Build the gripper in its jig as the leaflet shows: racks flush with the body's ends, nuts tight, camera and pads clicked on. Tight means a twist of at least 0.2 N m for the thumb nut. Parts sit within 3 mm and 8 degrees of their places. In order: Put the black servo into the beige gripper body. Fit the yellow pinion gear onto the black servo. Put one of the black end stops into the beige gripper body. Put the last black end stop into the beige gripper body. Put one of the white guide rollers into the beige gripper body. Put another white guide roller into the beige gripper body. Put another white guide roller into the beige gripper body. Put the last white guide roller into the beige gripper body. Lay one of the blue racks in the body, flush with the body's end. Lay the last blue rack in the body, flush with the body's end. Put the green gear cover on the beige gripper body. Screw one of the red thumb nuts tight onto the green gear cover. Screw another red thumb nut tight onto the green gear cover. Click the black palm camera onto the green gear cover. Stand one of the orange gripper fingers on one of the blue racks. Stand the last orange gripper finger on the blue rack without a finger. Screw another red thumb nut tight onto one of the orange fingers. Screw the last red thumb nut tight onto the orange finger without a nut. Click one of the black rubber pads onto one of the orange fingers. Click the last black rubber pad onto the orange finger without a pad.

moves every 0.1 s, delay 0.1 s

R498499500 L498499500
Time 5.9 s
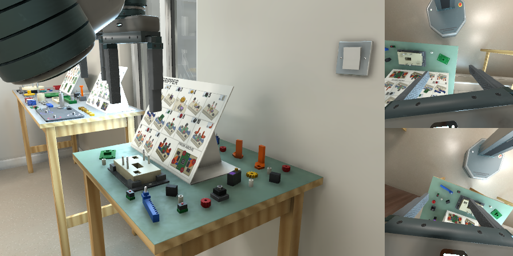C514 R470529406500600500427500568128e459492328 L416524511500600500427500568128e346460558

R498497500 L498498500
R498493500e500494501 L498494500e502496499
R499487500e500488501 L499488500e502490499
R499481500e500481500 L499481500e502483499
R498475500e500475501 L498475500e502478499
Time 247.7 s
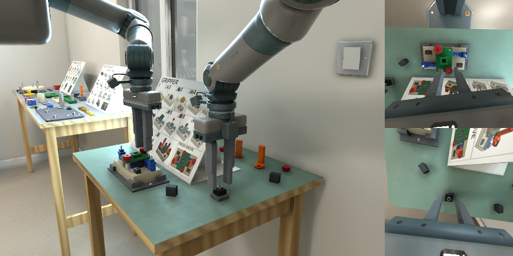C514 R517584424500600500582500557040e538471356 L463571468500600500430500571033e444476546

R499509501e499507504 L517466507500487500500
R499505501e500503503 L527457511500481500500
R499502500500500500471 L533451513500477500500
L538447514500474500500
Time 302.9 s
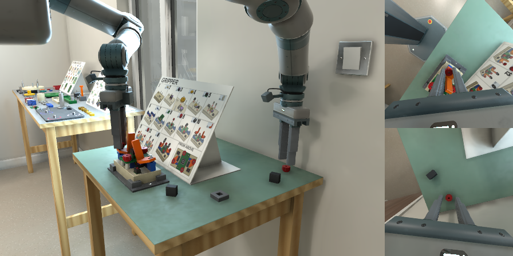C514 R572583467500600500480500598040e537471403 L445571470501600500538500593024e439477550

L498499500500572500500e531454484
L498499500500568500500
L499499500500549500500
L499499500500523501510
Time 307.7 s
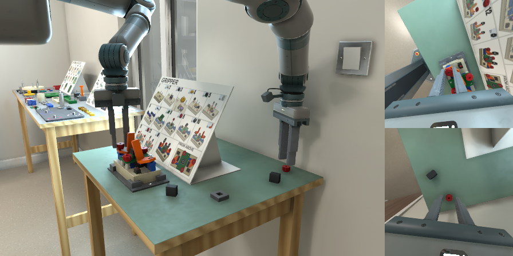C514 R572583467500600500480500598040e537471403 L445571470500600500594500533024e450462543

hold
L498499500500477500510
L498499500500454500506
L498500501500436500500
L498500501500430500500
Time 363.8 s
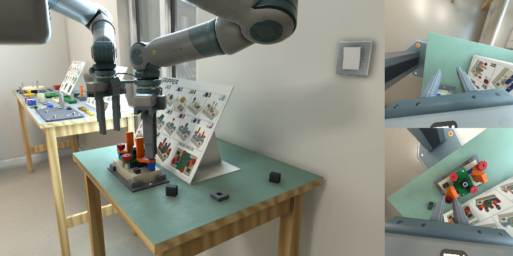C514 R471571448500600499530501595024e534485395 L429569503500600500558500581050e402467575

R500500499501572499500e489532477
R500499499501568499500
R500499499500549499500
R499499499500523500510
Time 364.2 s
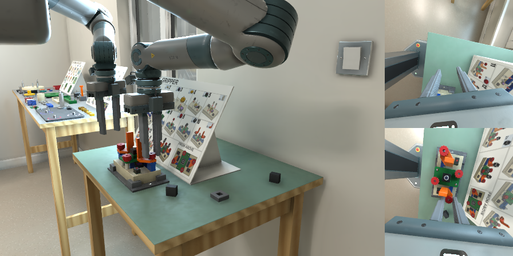C514 R471571448500600499590501544024e530495388 L429569503500600500558500581050e402467575

R499499500500487500505
R499499499500457500500
R499500499501438500500e512470519
R500499499500430500500
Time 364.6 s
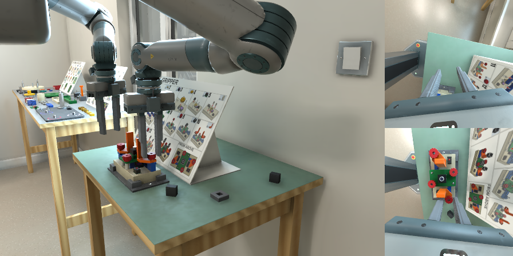C514 R471571448500600499582500557029e532491391 L429569503500600500558500581050e402468575

R500499499500429500500
R499499499500428500500
R499499499500428500500e508464524
R499499499500432500500
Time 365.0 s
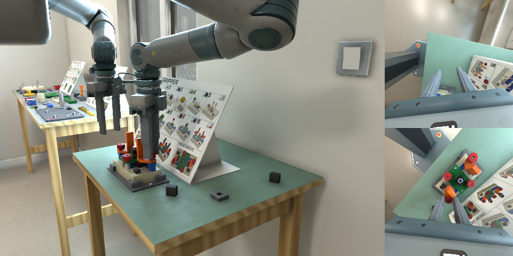C514 R471571448500600500514500599029e535480398 L429569503500600500558500581050e402468575

R500499499499451500500
R500499499499477500489
R500499499500513500500
R499499499500543500500
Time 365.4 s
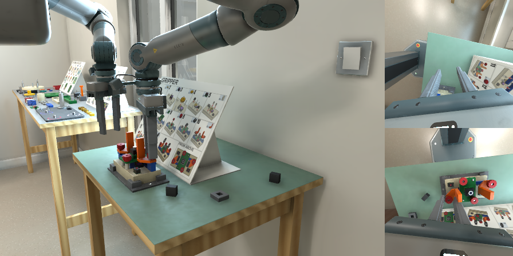C514 R471571449501600500464500593024e536475403 L429569503500600500558500581050e402468575

R499500498500562500500e496529477
R500499498500570500500
R500499499501572500500
R500499499501572500500
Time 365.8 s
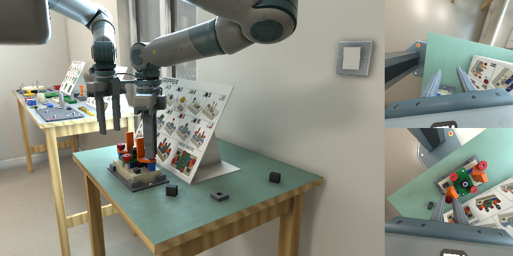C514 R471571448500600499530501595024e534485395 L429569503500600500558500581050e402468575

R500500499501572499500e489532478
R499500499500568499500
R499500499500549499500
R499499499500523500510
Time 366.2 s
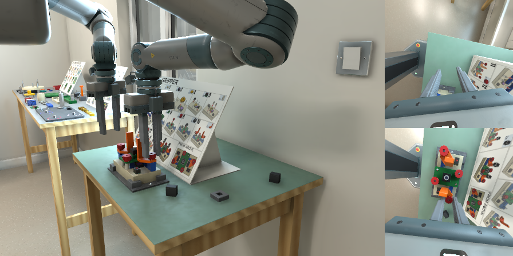C514 R471571448500600499590501544024e530495388 L429569503500600500558500581050e402468575

R500499499501487500505
R499499500501457500500
R499499499500438500500e512470519
R499499500500430500500
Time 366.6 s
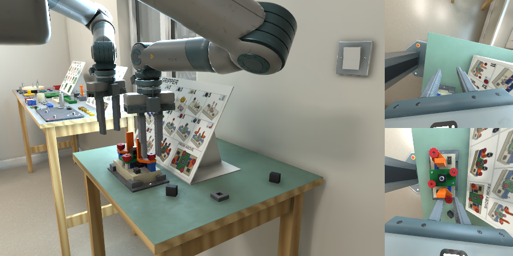C514 R471571448500600500582500557029e532492391 L429569503500600500558500581050e402468575

R500499499500429500500
R500499499500428500500e509464524
R499499499500428500500
R500499499500432500500
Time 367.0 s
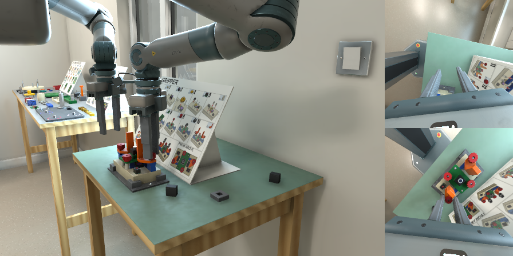C514 R471571448500600500514500599029e535480398 L429569503500600500558500581050e402468575

R499499499499451500500
R500499499499477500483
R499499499500514500500e500504496
R500499499500543500500
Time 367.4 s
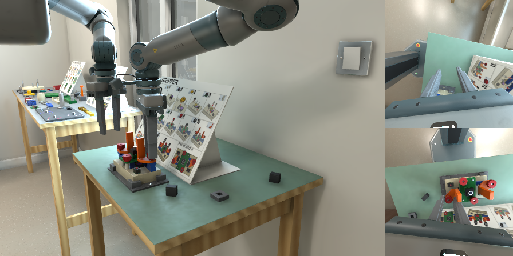C514 R471571449501600500464500593024e536475402 L429569503500600500558500581050e402468575

R499499498500562500500
R500500498500569500500
R500500498500572500500e492533475
R500500499501572499500
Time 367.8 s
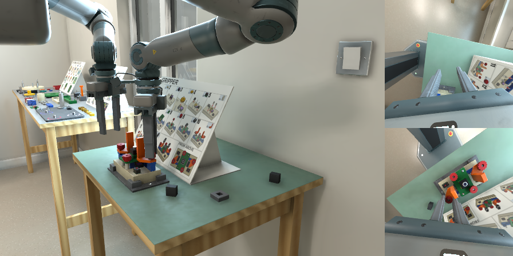C514 R471571448500600499530501595024e534485395 L429569503500600500558500581050e402468575

R500499499501572499500
R499499499501568499500
R500499499500549499500
R500500500500527499500e496510494
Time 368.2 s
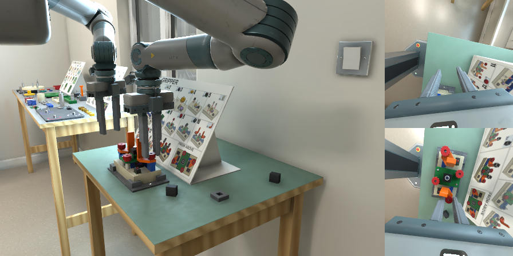C514 R471571448499600499589501545024e530496388 L429569503500600500558500581050e402468575

hold
hold
R500499500501501500500
hold
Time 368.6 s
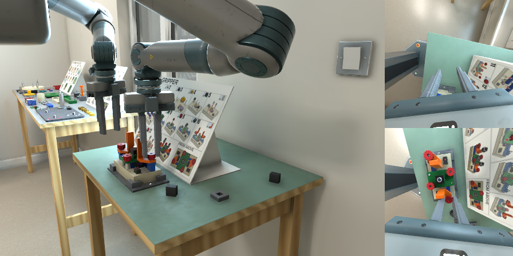C514 R471571448500600499595500531024e529496388 L429569503500600500558500581050e402468575

hold
hold
hold
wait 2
R499499499500481500510
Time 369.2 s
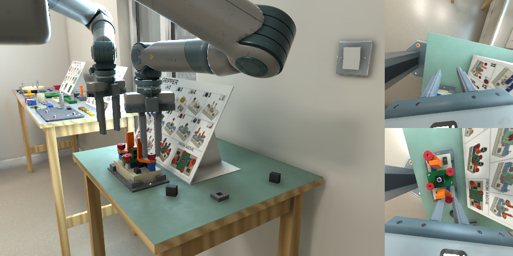C514 R471571448500600500595501531024e530496387 L429569503500600500558500581050e402468575

R499499499500462500506
R499499499500446500500e510474517
R500499500500441500500
R500499499500440500500
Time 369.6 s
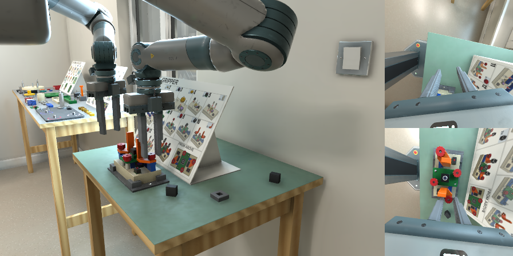C514 R471571448500600500574500567030e532490392 L429569503500600500558500581050e402468575

R500499499500443500500
R499499499500459500500
R499499499500480500482
R499500498500507500500e500500499
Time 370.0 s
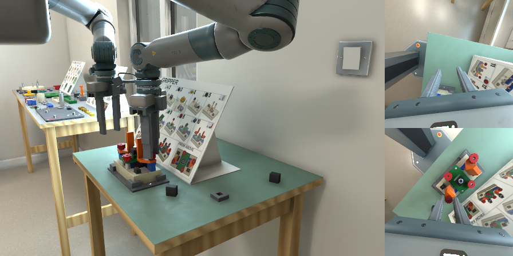C514 R471571449500600500525500597027e534483396 L429569503500600500558500581050e402468575

R499500499500524500500
R500499499500525500500
hold
R501500500
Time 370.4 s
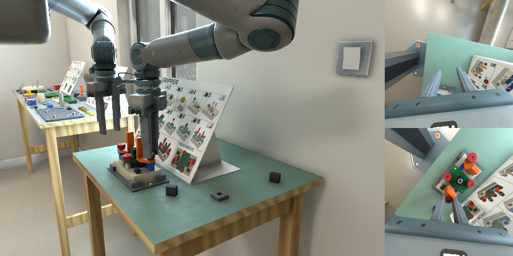C514 R471571448500600499542501591023e534485394 L429569503500600500558500581050e402467575

hold
hold
R500499499500500500500
hold
hold
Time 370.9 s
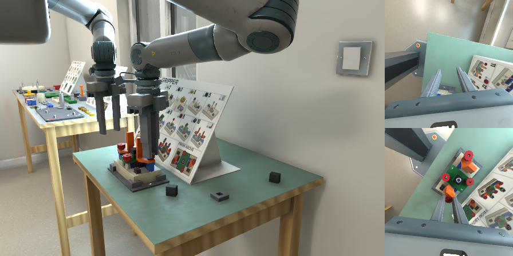C514 R471571448499600499545501590023e534486394 L429569503500600500558500581050e402467575

hold
R500500500501497499509
R501500500501494499500
R500500500501494499500
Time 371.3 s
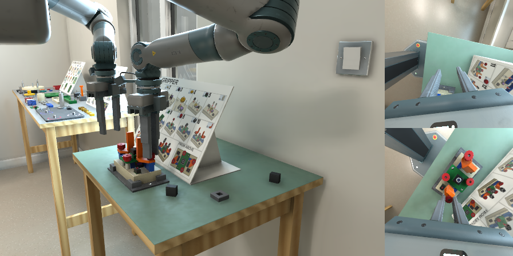C514 R471571448500600499543501590024e534485394 L429569503500600500558500581050e402467575

R500500500500496500510
hold
hold
hold
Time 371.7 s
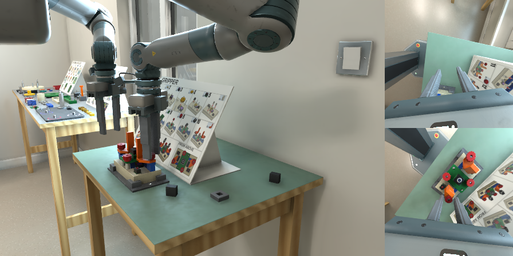C514 R471571448500600500539500592034e534485395 L429569503500600500558500581050e402467575

hold
R499497499
R499494499
R500489498
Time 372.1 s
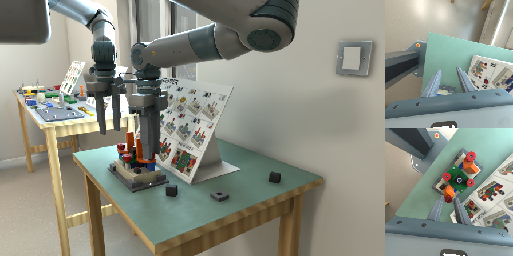C514 R471571448500600499539500592034e534485395 L429569503500600500558500581050e402467575

R502485496500499500500
R507485488500498500500
R513487480500496500500
R520495471500495500500
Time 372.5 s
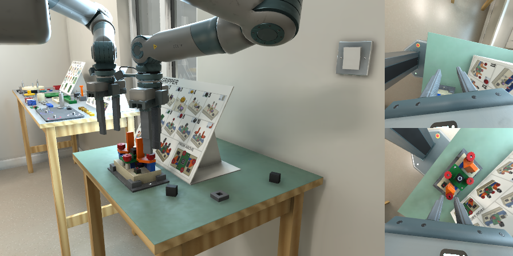C514 R473566446500600500537500593034e536481392 L429569503500600500558500581050e402467575

R526504465500494500500
R527518463500494500500e505492451
R525528465500494500500e501498455
R520532471500495500500e498503464
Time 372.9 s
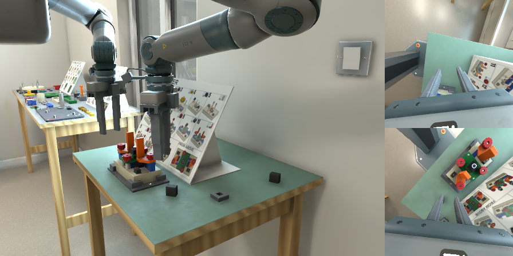C514 R482570435500600500531500595034e538478376 L429569502500600500558500581050e402467575

R515530477500496500500e497505473
R510523485
R505516492
R502510496500499499500
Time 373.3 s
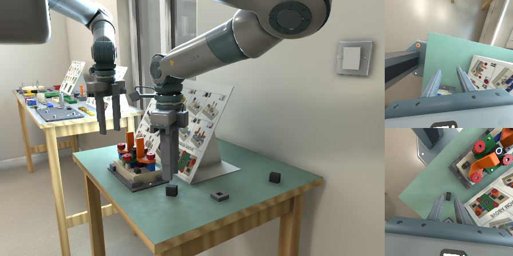C514 R486579429500600500527500596034e537480369 L429569502500600500558500581050e402467575

R500506498
hold
R499500500500500500500
hold
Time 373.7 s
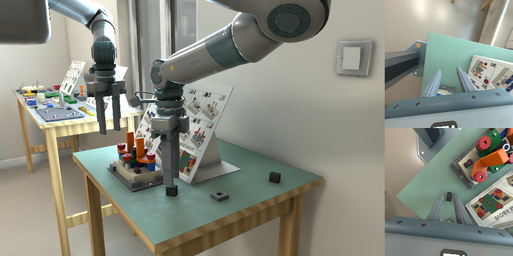C514 R486581428500600500527500596034e536481369 L429569503500600500558500581050e402467575

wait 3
R499501499
R499504500
R499509500
R499513500501499500500
